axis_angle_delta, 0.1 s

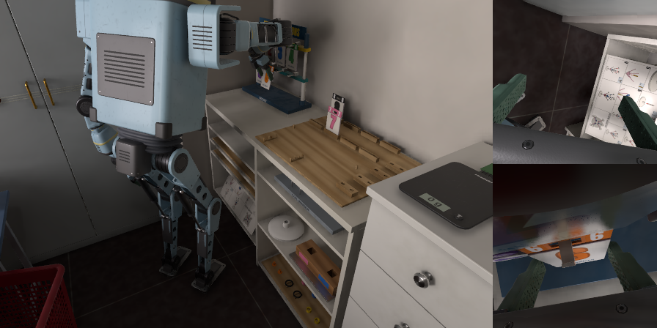R 636 -142 894, 38 -21 -90, -49 -87 -1, 74. L 132 298 441, 55 -22 -80, 66 -48 58, 110. Base. Camera -882 -819 1435, 74 39 -55, 45 -89 -3

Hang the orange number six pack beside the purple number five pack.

right position: -0.1 -0.1 0.0; rotation: -0.25 0.67 -0.70 0.1; gripper: 8.8
left position: 0.0 0.0 0.0
base: 0.0 0.0 0.0
